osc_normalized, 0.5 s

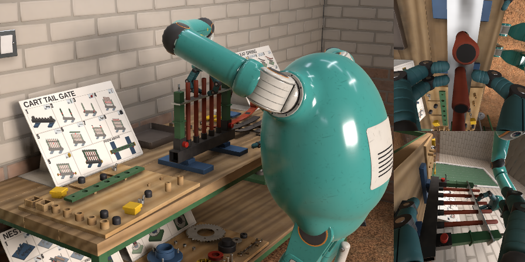R 287 -174 961, 23 95 21, -23 -15 96, 126, tips 0 -75 146, 12 74 147, -12 74 147. L 440 -27 1088, 0 0 -100, -100 -2 0, 31, tips 0 26 130, 12 -22 132, -12 -22 131. Base. Camera -721 1568 1523, 58 -77 -28, -80 -60 -1

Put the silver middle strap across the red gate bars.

[0.000, 0.000, 0.000, 0.000, 0.000, 0.000, -1.00, 0.000, 0.000, 0.000, 0.000, 0.000, 0.000, 0.000, 0.000, 0.000, -0.002, 0.004, -0.077, 0.000, 0.000, 0.000, 0.75, 0.000, 0.000, 0.000, 0.000, 0.000, 0.000, 0.000, 0.000, 0.000, 0.000, 0.000, 0.000]
